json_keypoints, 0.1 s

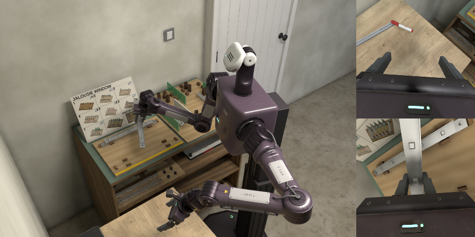R 457 -510 150, 27 -20 -94, -96 3 -28, 30. L 474 274 265, 56 -32 -77, -50 -87 0, 110. Base. Camera 606 1066 1425, -19 -75 -63, -97 26 -2
{"right": {"points": [424.8, -485.5, 263.2, 480.4, -510.5, 156.9, 432.8, -509.0, 143.2]}, "left": {"points": [406.8, 312.4, 357.2, 441.1, 217.4, 265.5, 506.1, 329.9, 265.2]}, "base": [0.0, 0.0, 0.000]}

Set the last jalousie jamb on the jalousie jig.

{"right": {"points": [434.0, -459.1, 256.3, 469.3, -479.1, 143.0, 450.7, -473.3, 137.9]}, "left": {"points": [406.7, 312.3, 357.2, 441.0, 217.4, 265.4, 506.0, 329.9, 265.3]}, "base": [0.1, 0.2, 0.000]}
